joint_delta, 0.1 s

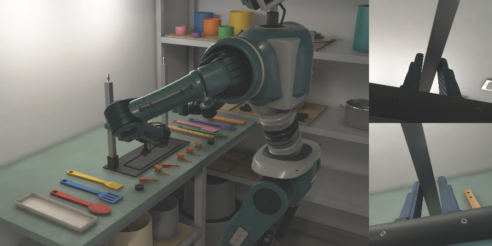R joints 57 43 -102 109 -42 -76 113, 541 -167 174, 100 0 0, 0 -100 1, 25. L joints 63 43 -111 110 -40 -83 118, 532 178 173, 100 3 1, -3 100 0, 24. Torso joints 438. Base. Camera -462 1265 694, 50 -80 -33, -84 -54 0

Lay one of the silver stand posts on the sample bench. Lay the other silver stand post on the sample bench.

R501501500500500502499475 L500499501500502500498476 B500500500
